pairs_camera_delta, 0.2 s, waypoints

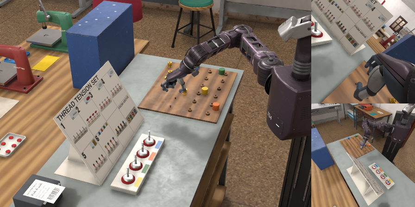R 76 -47 1869, 1 85 52, -99 -5 10, 29, tips 13 11 90, 13 68 91, 5 37 62, -8 34 56, -18 33 50. Base. Camera 1127, -2 -82 -57

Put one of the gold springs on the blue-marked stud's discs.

position x=+21 y=-27 z=+43 rotation rx=+1.1 ry=+0.0 rz=-0.4 thumb thumb_x=+0 thumb_y=+0 thumb_z=+0 index index_x=+0 index_y=+0 index_z=+0 middle middle_x=-1 middle_y=+0 middle_z=+0 ring ring_x=+0 ring_y=+1 ring_z=+0 little little_x=+0 little_y=+0 little_z=+0 | base forward=+0 left=+0 turn_left=+0.0
